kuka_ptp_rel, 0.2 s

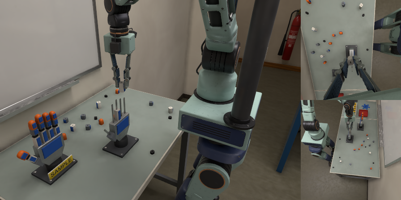R joints -94 35 -92 127 40 61 55, 359 112 281, 0 -1 -100, -97 -25 0, 21. Torso joints 435. Base. Camera -124 759 644, 42 -77 -48, -87 -49 1

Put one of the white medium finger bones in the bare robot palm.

PTP_REL {A1 -1.96, A2 4.09, A3 -1.35, A4 -0.38, A5 3.46, A6 2.68, A7 9.03}
GRIP(0.0)
